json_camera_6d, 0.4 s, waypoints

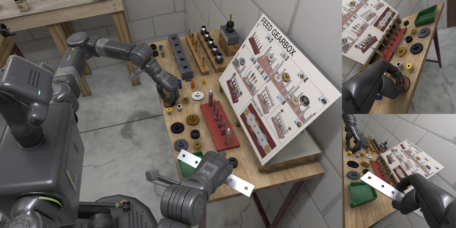R 119 158 709, 30 37 88, 47 -86 20, 26, tips 17 25 124, 25 67 126, 6 67 124, -10 43 56, -22 42 51. L -9 -58 1072, 10 66 74, -89 -28 36, 11, tips 14 -30 124, 24 -55 125, 6 -57 125, -10 -42 56, -22 -41 51. Base. Camera 782, -10 -66 -74
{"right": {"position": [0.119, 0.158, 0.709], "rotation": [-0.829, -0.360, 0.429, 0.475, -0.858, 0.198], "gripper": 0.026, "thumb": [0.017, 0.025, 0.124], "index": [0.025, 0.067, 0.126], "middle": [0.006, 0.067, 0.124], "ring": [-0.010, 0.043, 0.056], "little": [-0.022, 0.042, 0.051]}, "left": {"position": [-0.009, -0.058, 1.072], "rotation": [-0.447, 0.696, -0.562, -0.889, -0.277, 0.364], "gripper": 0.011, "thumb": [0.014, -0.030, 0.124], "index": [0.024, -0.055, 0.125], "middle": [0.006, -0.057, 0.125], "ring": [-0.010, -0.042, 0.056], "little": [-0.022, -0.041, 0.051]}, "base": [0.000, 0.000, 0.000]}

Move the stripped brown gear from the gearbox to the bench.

{"right": {"position": [0.119, 0.158, 0.709], "rotation": [-0.829, -0.360, 0.429, 0.475, -0.858, 0.197], "gripper": 0.011, "thumb": [0.019, 0.050, 0.116], "index": [0.022, 0.055, 0.122], "middle": [0.006, 0.055, 0.120], "ring": [-0.010, 0.043, 0.056], "little": [-0.021, 0.042, 0.051]}, "left": {"position": [-0.009, -0.058, 1.072], "rotation": [-0.447, 0.696, -0.562, -0.889, -0.277, 0.364], "gripper": 0.009, "thumb": [0.014, -0.030, 0.124], "index": [0.024, -0.055, 0.125], "middle": [0.006, -0.057, 0.125], "ring": [-0.010, -0.043, 0.056], "little": [-0.021, -0.041, 0.051]}, "base": [0.000, 0.000, 0.000]}
